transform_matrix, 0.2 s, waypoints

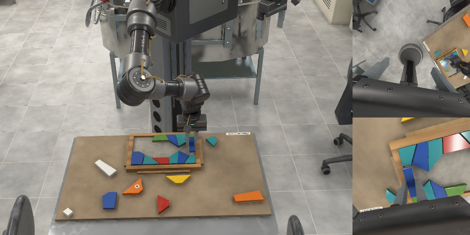R 337 -288 68, 0 0 -100, -65 -76 0, 20. L 378 78 438, 0 0 -100, 0 -100 0, 110. Base. Camera 1272 -1156 1172, -60 51 -61, 66 75 -2
right matrix: 0.761 -0.649 0.002 0.337 -0.649 -0.761 0.001 -0.288 0.001 -0.002 -1.000 0.068; gripper: 0.020
left matrix: 1.000 0.001 0.000 0.378 0.001 -1.000 0.001 0.078 0.000 -0.001 -1.000 0.438; gripper: 0.110
base: 0.000 0.000 0.000

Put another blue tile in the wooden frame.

right matrix: 0.762 -0.647 0.001 0.338 -0.647 -0.762 0.001 -0.287 0.000 -0.002 -1.000 0.066; gripper: 0.000
left matrix: 1.000 0.001 0.000 0.379 0.001 -1.000 0.000 0.079 0.000 0.000 -1.000 0.437
